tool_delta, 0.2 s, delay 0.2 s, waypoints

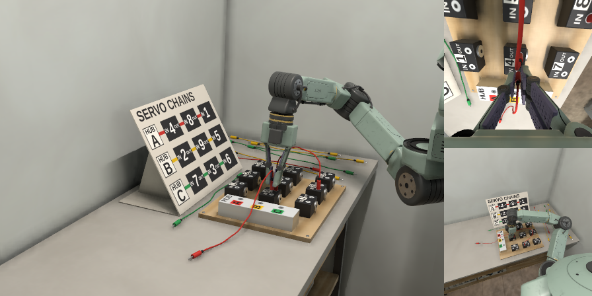R 153 508 1347, -8 99 -13, 93 3 -35, 9. Base. Camera 604, 1 30 95, 100 -3 0

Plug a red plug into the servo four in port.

R502500506500500500496 B500500500
